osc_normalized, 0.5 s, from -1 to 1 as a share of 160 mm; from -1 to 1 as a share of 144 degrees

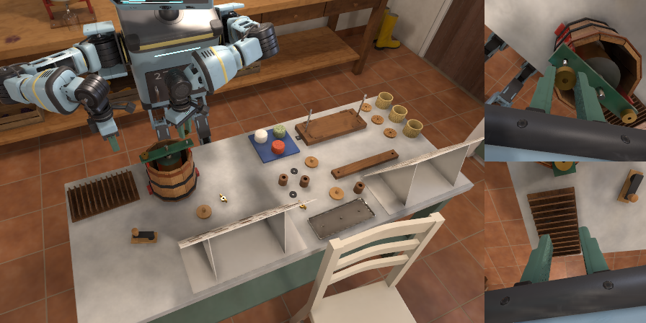R 422 -297 300, 0 0 -100, 99 13 0, 33. L 411 -63 256, 0 0 -100, 57 -82 0, 25. Base. Camera 1226 -202 1094, -58 26 -78, 37 93 3

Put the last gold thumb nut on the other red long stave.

[0.000, 0.000, 0.000, 0.000, 0.000, 0.000, 0.39, -0.006, 0.000, -0.109, 0.000, 0.000, 0.000, 1.00, 0.000, 0.000, 0.000]
